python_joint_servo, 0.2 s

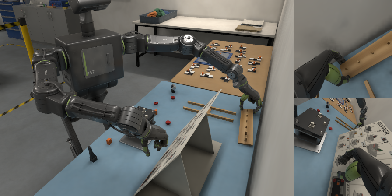R joints 87 19 -92 54 124 -70 -68, 575 -47 104, 0 0 -100, -10 99 0, 31, tips 15 24 125, 24 70 125, 6 69 125, -10 40 66, -21 39 59. L joints 88 58 -118 47 93 -34 26, 588 604 22, 0 0 -100, -87 -49 0, 47, tips 16 -15 124, 23 -77 125, 6 -77 125, -10 -43 56, -22 -42 51. Torso joints 376. Base. Camera 1053 -429 673, -69 52 -50, 61 79 -2
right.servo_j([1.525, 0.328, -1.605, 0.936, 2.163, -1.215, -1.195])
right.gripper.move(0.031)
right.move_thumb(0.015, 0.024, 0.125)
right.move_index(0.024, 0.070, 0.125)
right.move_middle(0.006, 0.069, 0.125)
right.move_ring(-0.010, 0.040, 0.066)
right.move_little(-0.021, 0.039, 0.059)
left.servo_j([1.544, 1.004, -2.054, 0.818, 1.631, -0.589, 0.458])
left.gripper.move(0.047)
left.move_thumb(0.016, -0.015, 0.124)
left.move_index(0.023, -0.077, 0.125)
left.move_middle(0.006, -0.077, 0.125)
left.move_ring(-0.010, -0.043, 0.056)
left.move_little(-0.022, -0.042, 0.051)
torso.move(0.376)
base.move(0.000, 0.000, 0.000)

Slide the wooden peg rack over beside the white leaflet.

right.servo_j([1.524, 0.326, -1.605, 0.932, 2.163, -1.216, -1.196])
left.servo_j([1.524, 0.995, -2.046, 0.802, 1.639, -0.576, 0.451])
left.gripper.move(0.031)
left.move_thumb(0.018, -0.039, 0.119)
left.move_index(0.022, -0.067, 0.124)
left.move_middle(0.006, -0.067, 0.123)
